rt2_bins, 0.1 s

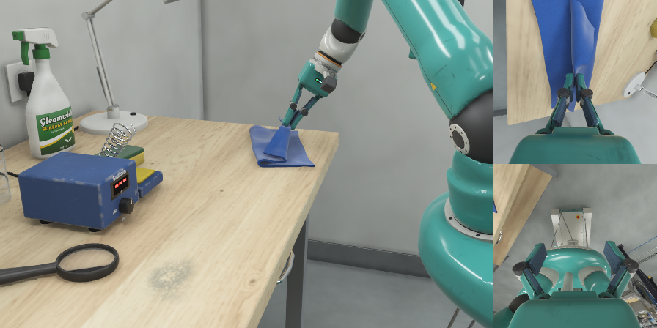R 407 -51 1087, 0 0 -100, 0 -100 0, 96. L 551 212 944, 22 45 -87, 37 78 50, 3. Camera -406 833 1270, 83 -44 -35, -47 -88 0

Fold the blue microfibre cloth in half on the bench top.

0 128 128 128 128 128 128 0 127 127 128 128 128 128 254
